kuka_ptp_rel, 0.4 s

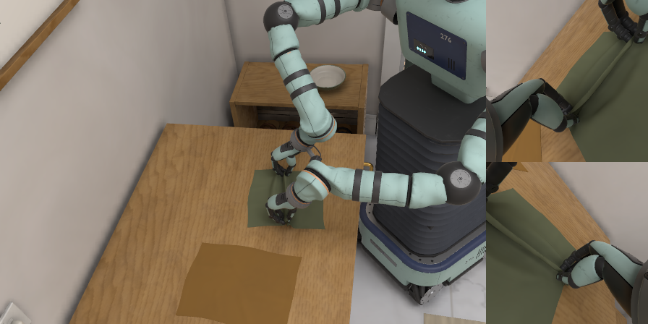R joints 105 33 -110 96 -145 95 -70, 558 -91 12, 0 0 -100, 72 -69 0, 0, tips 14 34 104, 17 47 104, 3 41 104. L joints 71 29 -53 69 75 -63 22, 655 33 12, 0 0 -100, -73 69 0, 0, tips 13 -25 104, 15 -37 103, 4 -35 104. Torso joints 175. Camera 1005 678 1004, -27 -64 -72, -84 52 -14

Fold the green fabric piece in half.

R: PTP_REL {A1 2.58, A2 2.18, A3 0.03, A4 3.53, A5 -0.02, A6 -0.61, A7 -1.69}
L: PTP_REL {A1 0.71, A2 1.73, A3 0.08, A4 4.57, A5 -2.21, A6 -2.86, A7 8.41}
L: GRIP(0.4)
